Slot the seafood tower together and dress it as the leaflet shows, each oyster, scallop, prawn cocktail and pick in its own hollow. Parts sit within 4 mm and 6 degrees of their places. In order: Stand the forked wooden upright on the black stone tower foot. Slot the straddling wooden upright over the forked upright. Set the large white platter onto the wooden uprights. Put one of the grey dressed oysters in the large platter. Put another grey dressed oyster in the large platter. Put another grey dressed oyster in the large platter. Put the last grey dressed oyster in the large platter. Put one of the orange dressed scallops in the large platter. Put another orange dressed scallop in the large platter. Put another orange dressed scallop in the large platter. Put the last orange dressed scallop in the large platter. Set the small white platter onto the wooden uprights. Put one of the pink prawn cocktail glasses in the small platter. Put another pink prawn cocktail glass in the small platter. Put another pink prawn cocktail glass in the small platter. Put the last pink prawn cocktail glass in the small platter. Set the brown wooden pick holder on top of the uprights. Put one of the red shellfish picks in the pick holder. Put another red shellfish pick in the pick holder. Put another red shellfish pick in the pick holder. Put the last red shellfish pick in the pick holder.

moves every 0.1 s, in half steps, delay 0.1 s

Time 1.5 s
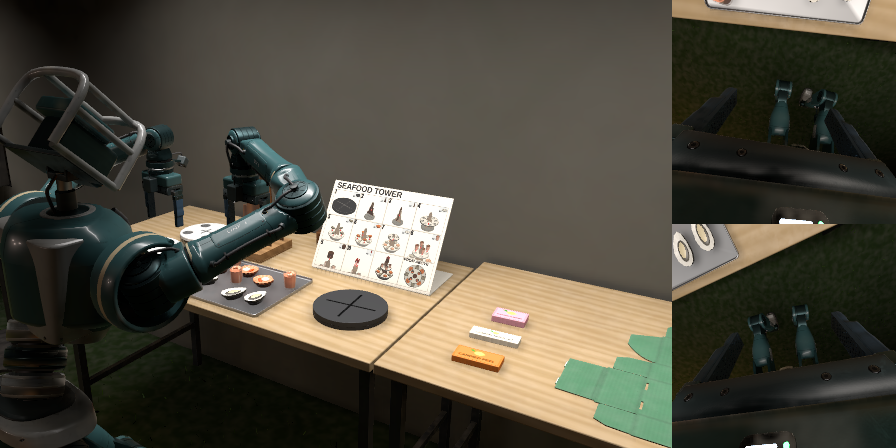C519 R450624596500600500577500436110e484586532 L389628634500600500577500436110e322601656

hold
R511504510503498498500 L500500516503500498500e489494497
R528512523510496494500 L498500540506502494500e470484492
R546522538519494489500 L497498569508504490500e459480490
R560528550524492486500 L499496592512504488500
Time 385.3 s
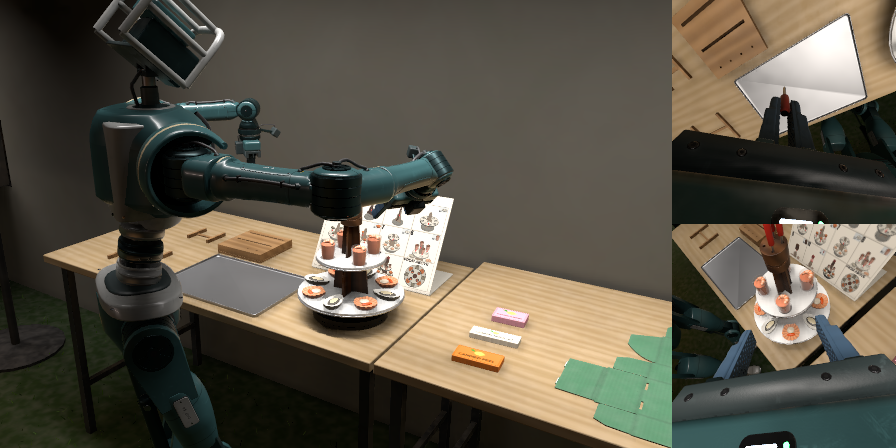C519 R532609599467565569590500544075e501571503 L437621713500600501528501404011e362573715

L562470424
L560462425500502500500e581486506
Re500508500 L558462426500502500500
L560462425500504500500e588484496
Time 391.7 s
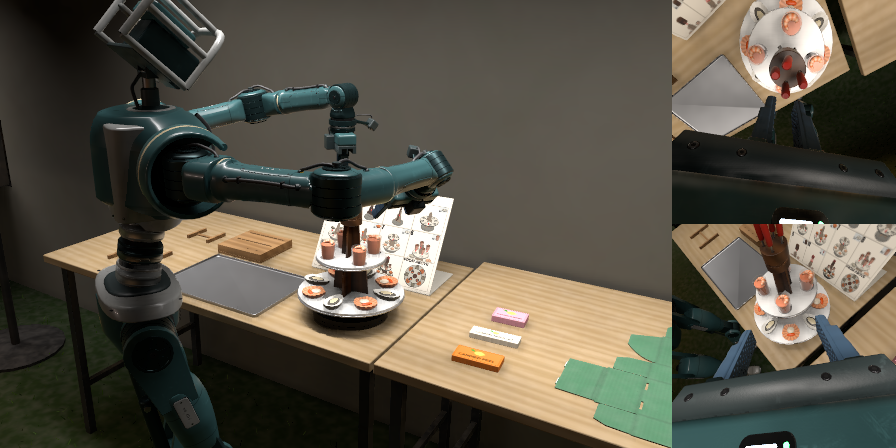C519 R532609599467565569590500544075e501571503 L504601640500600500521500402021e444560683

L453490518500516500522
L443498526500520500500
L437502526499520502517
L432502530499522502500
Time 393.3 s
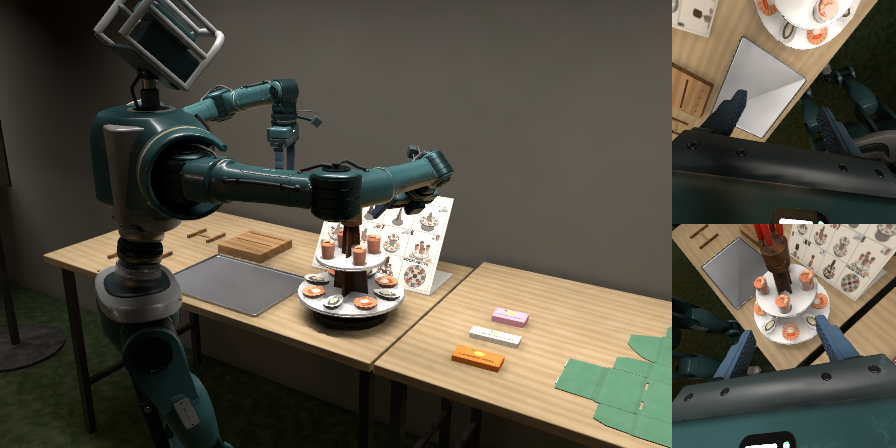C519 R532610599467565569590500544075e501572503 L467602657500600500479500402088e415563709

hold
hold
hold
hold
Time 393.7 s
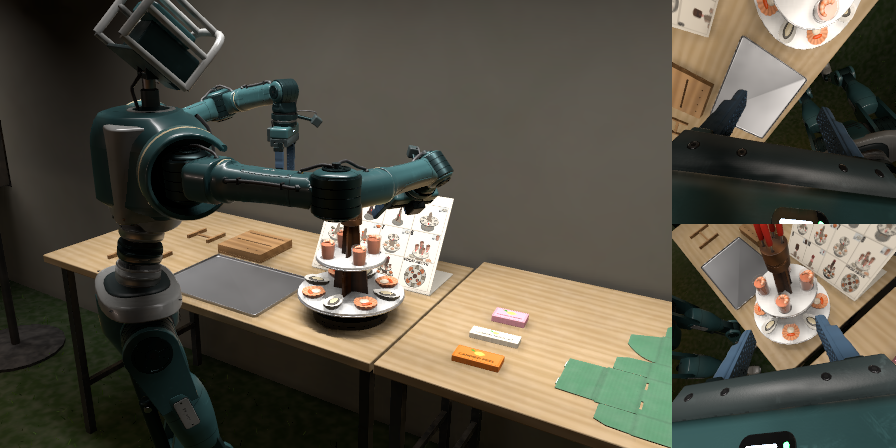C519 R532610599467565569590500544075e501572503 L467602657500600500479500402088e415563709

done
